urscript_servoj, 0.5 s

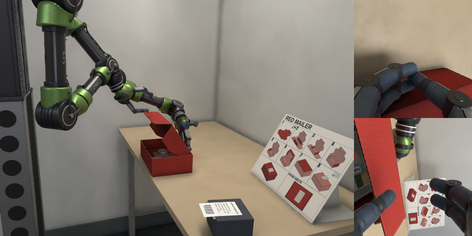R joints -54 -12 130 -21 -102 47, 419 5 295, 91 0 -42, 42 -1 91, 43, tips 0 -31 146, 12 29 147, -12 30 147. L joints -4 29 39 74 -77 67, 615 11 69, 7 -50 -86, -1 -87 50, 0, tips 0 2 144, 12 -3 146, -12 -4 146. Torso joints 757. Base. Camera 136 -1285 553, 30 92 -24, 95 -30 2
servoj([-0.9460, -0.2081, 2.2724, -0.3630, -1.7754, 0.8268]) # right
rq_move(168) # right
set_thumb([0.000, -0.031, 0.146]) # right
set_index([0.012, 0.029, 0.147]) # right
set_middle([-0.012, 0.030, 0.147]) # right
servoj([-0.0711, 0.5126, 0.6751, 1.2853, -1.3362, 1.1739]) # left
rq_move(255) # left
set_thumb([0.000, 0.002, 0.144]) # left
set_index([0.012, -0.003, 0.146]) # left
set_middle([-0.012, -0.004, 0.146]) # left
set_torso([0.757])
set_base([0.000, 0.000, 0.0000])

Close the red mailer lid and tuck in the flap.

servoj([-0.9012, -0.1779, 2.2380, -0.3239, -1.7902, 0.7928]) # right
rq_move(166) # right
set_thumb([0.000, -0.030, 0.146]) # right
set_index([0.012, 0.030, 0.147]) # right
servoj([-0.0711, 0.5115, 0.6763, 1.2862, -1.3349, 1.1738]) # left
set_thumb([0.000, -0.008, 0.139]) # left
set_index([0.012, 0.005, 0.141]) # left
set_middle([-0.012, 0.004, 0.142]) # left
